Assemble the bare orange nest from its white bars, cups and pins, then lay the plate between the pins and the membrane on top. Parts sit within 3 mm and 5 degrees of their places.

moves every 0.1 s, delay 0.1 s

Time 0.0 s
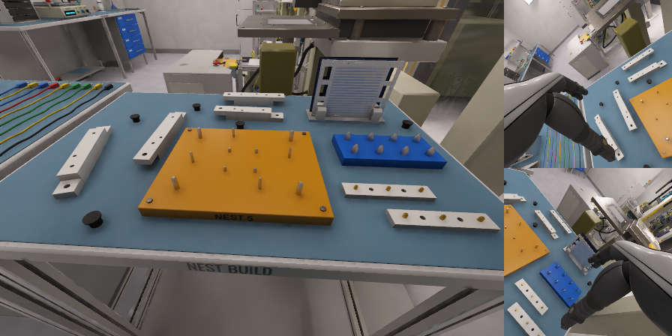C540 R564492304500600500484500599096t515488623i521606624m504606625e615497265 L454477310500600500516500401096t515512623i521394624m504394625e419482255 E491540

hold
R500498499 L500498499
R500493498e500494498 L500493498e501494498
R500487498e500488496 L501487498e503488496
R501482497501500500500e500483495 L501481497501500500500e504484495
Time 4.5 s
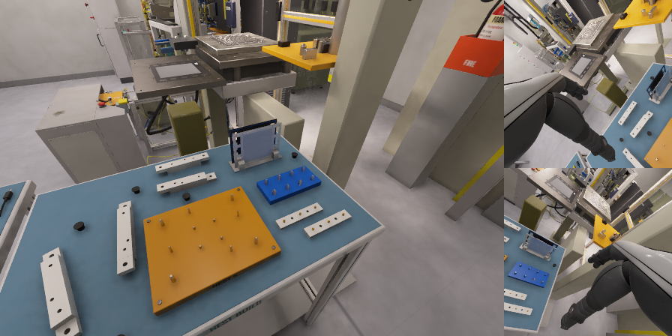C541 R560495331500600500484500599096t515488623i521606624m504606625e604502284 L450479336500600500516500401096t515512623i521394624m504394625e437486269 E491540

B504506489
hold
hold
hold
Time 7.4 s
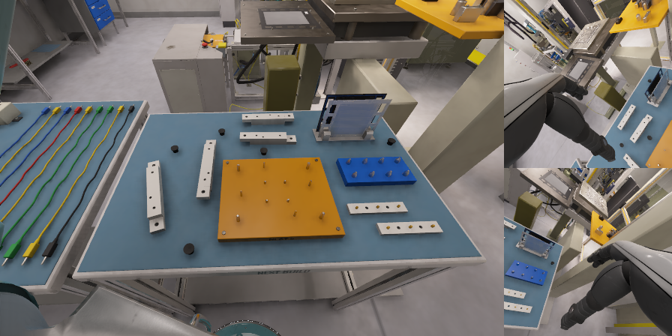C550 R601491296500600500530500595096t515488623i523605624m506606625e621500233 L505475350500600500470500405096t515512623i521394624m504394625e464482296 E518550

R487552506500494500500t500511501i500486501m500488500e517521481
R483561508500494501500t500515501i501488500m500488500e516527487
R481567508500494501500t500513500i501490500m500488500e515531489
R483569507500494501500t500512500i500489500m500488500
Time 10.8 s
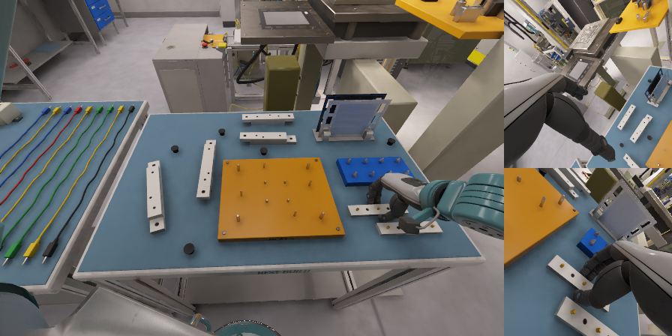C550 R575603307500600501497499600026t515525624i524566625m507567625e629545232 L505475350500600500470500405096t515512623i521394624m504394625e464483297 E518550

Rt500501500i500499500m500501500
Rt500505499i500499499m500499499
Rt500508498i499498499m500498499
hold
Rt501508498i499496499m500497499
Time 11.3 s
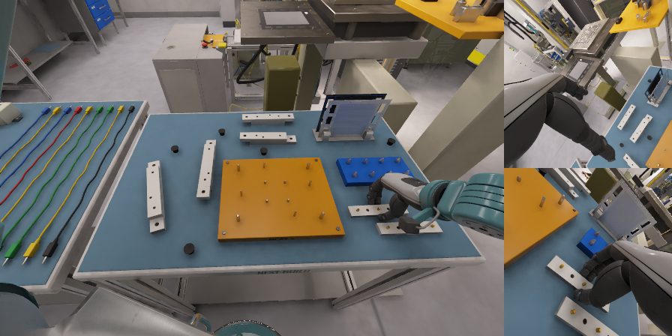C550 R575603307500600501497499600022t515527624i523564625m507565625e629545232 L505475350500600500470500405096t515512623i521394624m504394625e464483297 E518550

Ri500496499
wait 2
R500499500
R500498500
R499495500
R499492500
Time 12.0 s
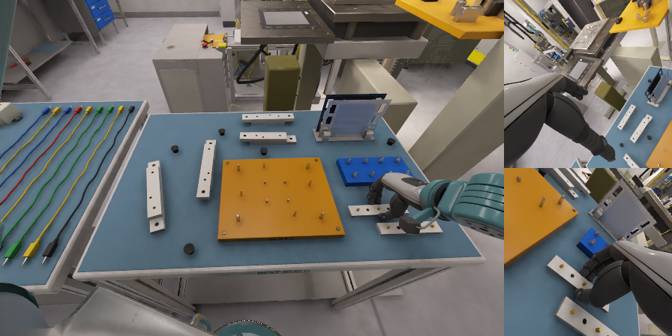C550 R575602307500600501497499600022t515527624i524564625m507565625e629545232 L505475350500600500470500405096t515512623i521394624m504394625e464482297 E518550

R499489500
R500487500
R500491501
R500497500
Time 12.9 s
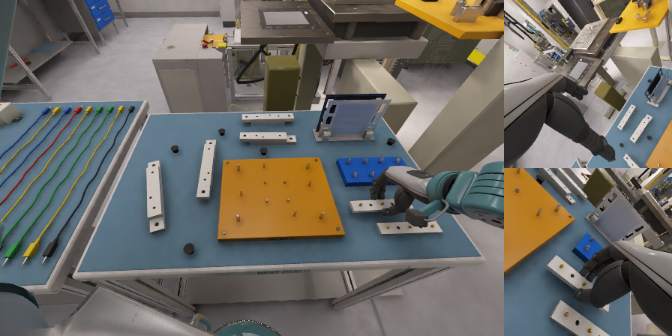C550 R573596308500600501497499600022t515527624i524564625m507565625e628543233 L505475350500600500470500405096t515512623i521394624m504394625e464482297 E518550

R449482517e475494550
R442486519e466497555
R441489519501501500500e460499553
R441493518e456500548
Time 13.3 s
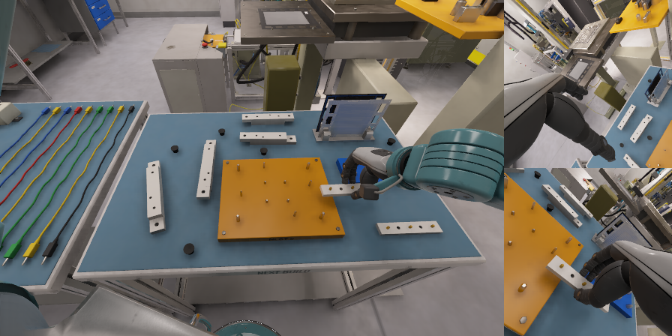C550 R550588315500600501497499600022t515528624i524564625m507565625e614541258 L505475350500600500470500405096t515512623i521394624m504394625e464482296 E518550

R441497518e451501543
R440503518501500500500e448503538
R442509517e449506531
R458517512501500500500
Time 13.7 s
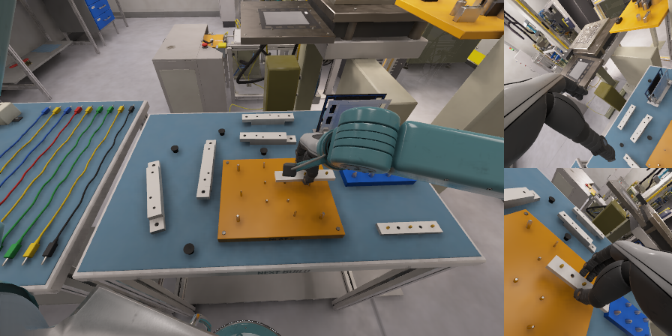C550 R528588322500600502498498600022t515528624i524564625m507565625e598541271 L505475350500600500470500405096t515512623i521394624m504394625e464482297 E518550

R477521507
R491516503
hold
hold
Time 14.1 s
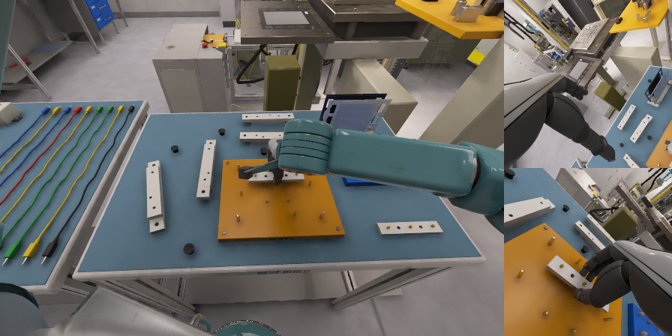C550 R515595326501600502498498600022t515528624i524564625m507565625e586546277 L505475350500600500470500405096t515512623i521394624m504394625e464482297 E518550

hold
hold
hold
R501500500
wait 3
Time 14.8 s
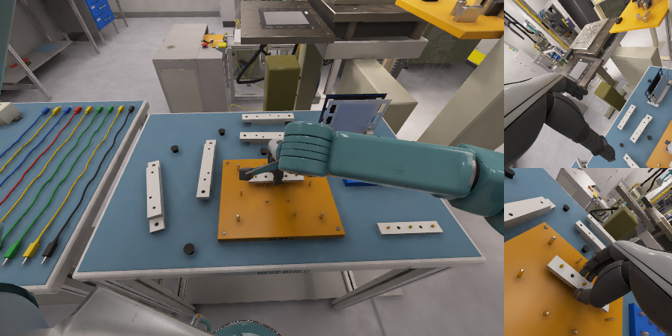C550 R516595326500600503498497600022t515528624i524564625m507565625e586546277 L505475350500600500470500405096t515512623i521394624m504394625e464482297 E518550

R501501498500501500500
R501501496
R500501497
hold
hold
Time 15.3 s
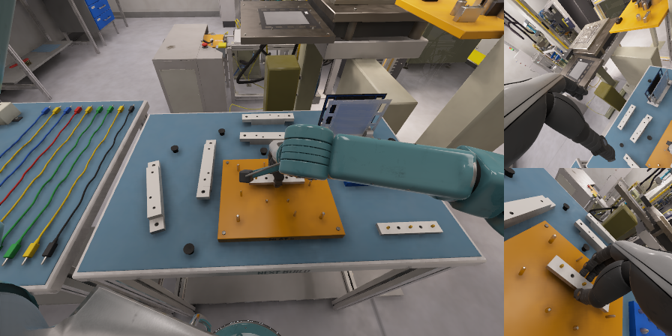C550 R516595325500600503499497600022t515528624i524564625m507565625e587546276 L505475350500600500470500405096t515512623i521394624m504394625e464482297 E518550

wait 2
R500502500
R499504499
R499505499
R500506500
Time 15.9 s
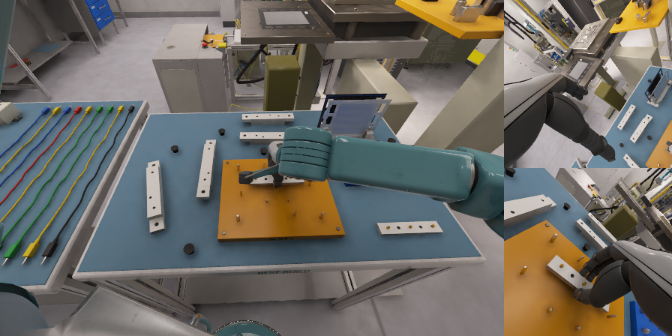C550 R516596324500600503499497600022t515528624i524564625m507565625e586547276 L505475350500600500470500405096t515512623i521394624m504394625e464482297 E518550

R501505500
hold
hold
Rt500505499i499497499
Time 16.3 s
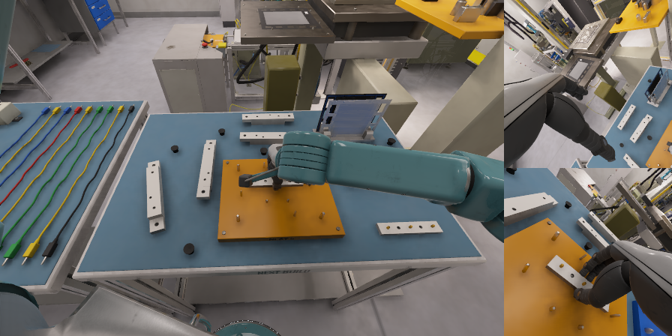C550 R516598324500600503499498600022t516528624i524564625m507565625e586548276 L505475350500600500470500405096t515512623i521394624m504394625e464482297 E518550

R500500500t500502500i500499500m500499500
Rt500499500i500501500m500501500
Rt500499500i500501500m500501500
Rt500498500i500502500m500502500
R501499500t500497500i500502500m500503500
R501496500t500495500i500504500m500504500
R502491499t500496500i500505500
R511483495t500498500m500502500
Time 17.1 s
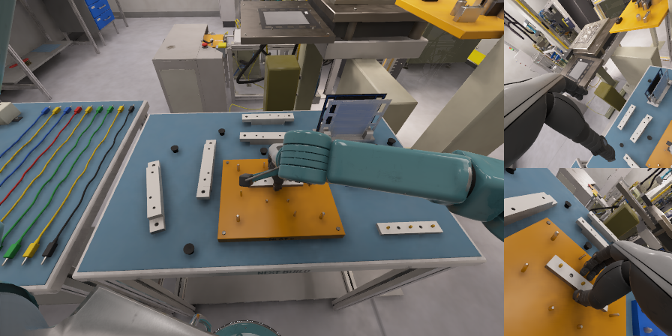C550 R516597324501600502499498600030t515524624i524568625m507569625e586548276 L505475350500600500470500405096t515512623i521394624m504394625e464482297 E518550

R524478490m500502500e524484491
R540482484499499500500
R552489479
R557494476
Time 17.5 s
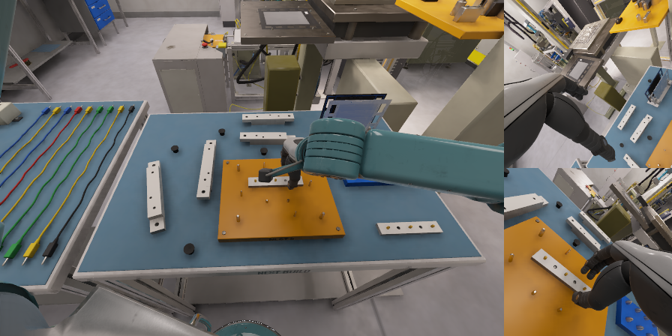C550 R529589319500600502498498600035t515522624i524572625m507572625e602542268 L505475350500600500470500405096t515512623i521394624m504394625e464483297 E518550

R558497476m499500500e551494455
R559500476e547494449
R559503476499499500500e542496443
R559504476e536496438
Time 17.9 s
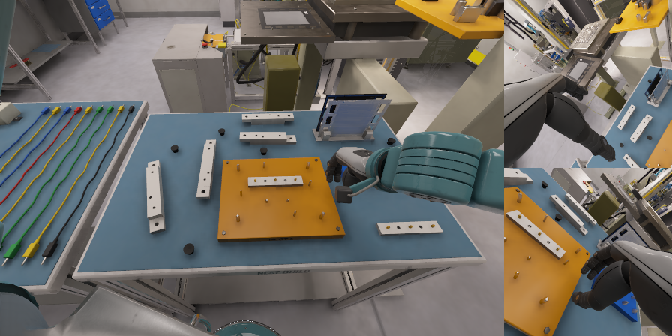C550 R554588309500600502498498600035t515522624i524572625m506572625e623540246 L505475350500600500469500405096t515512623i521394624m504394625e464482296 E518550

R558505477e528496437
R557507477499500500500e521494437
R553510478
R541514483
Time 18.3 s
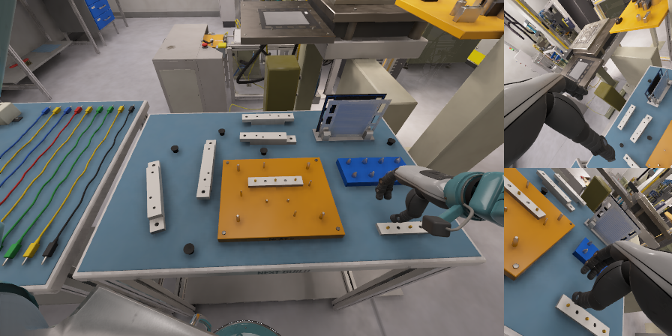C550 R576590300500600501497499600035t515522624i524572625m506572625e631539226 L505475350500600500470500405096t515512623i521394624m504394625e464482297 E518550

R526517489
R512512495
hold
hold
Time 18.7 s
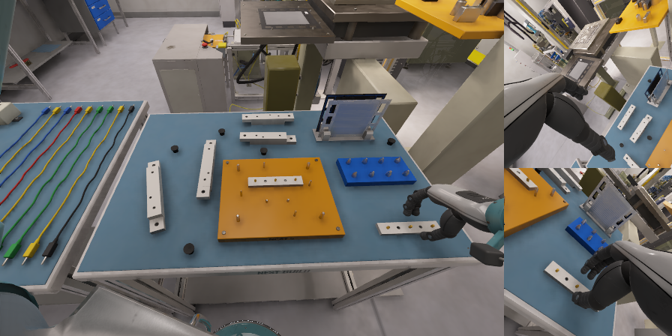C550 R588596295500600501497499600035t515522624i524572625m506572625e633539212 L505475350500600500470500405096t515512623i521394624m504394625e464482297 E518550

hold
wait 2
R499500501
hold
hold
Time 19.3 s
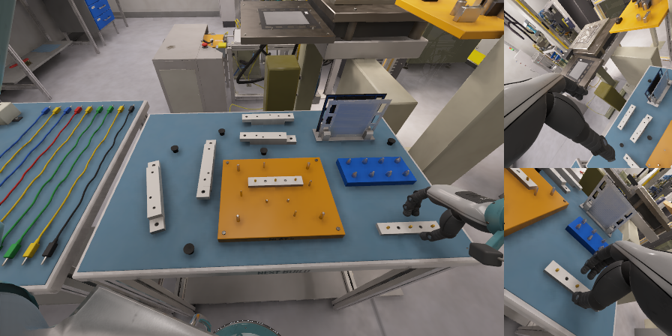C550 R588596295500600501497499600035t515522624i524572625m506572625e633539212 L505475350500600500470500405096t515512623i521394624m504394625e464482297 E518550

hold
R500508500499499500500
R501516501
R501518502
R500514501
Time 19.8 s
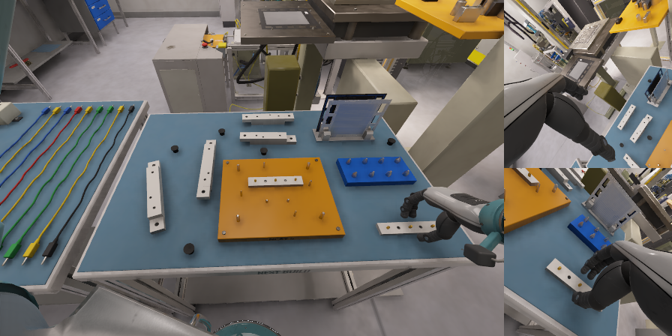C550 R588600295500600500496500600035t515522624i524572625m506572625e633541213 L505475350500600500470500405096t515512623i521394624m504394625e464482297 E518550

R500507500
hold
hold
Rt500502500i500497500m500498500
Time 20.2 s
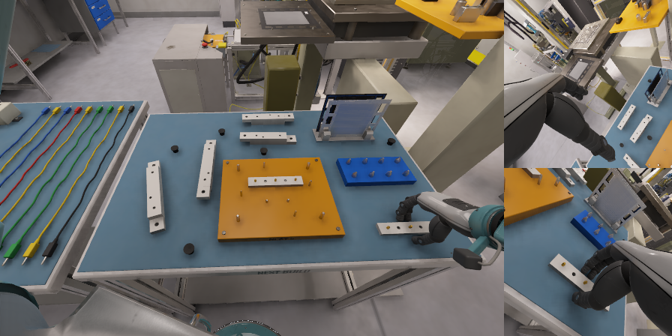C550 R588603295500600500496500600035t515522624i524572625m506572625e633541213 L505475350500600500470500405096t515512623i521394624m504394625e464482297 E518550

Rt500505500i500495500m500495500
Ri500495500
Rt500504500i500494500m500495500
Rt500504500i500494500m500495500
Ri500494500m500495500
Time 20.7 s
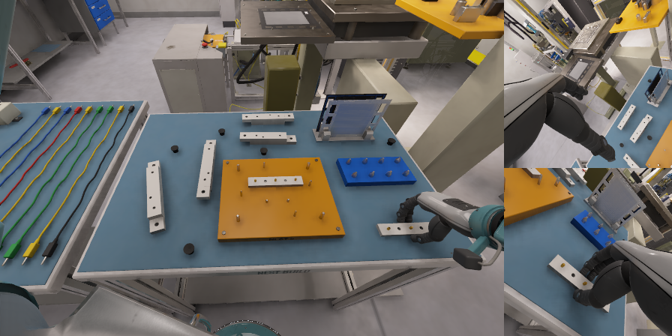C550 R588603295500600500496500600026t516526624i524567626m506567625e633541213 L505475350500600500470500405096t515512623i521394624m504394625e464482297 E518550

R500501500t500501500i499498500m500499500
R500501500t500505499i499497499m500499499
R500500500t500508498i499497498m500498498
R500499500
R500496501t501508498i499495499m500496499
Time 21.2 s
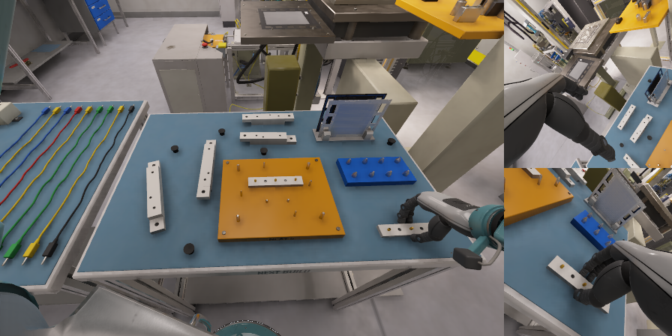C550 R588603295500600500496500600023t515527624i524564625m506565625e633541213 L505475350500600500470500405096t515512623i521394624m504394625e464482297 E518550

R500492500
R500489500
R499488499
R499491500
